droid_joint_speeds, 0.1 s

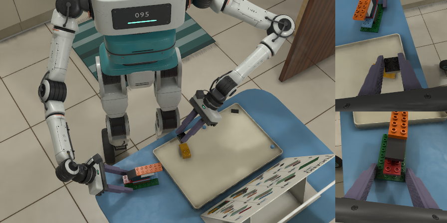R joints 45 21 -34 48 -94 82 -92, 549 -124 17, -5 73 -68, 100 7 0, 62. L joints 66 61 -93 116 -99 34 -19, 424 106 88, 23 -62 -75, -94 -34 0, 30. Torso joints 399. Base. Camera 1241 -133 1462, -56 12 -82, 18 98 3

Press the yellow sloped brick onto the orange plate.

[0.00, 0.00, 0.00, 0.01, 0.00, 0.00, 0.00, 0.59, 0.19, -0.64, 0.17, -0.56, 0.53, 0.35, -0.44, 1.00, 0.000, 0.000, 0.000, 0.00]
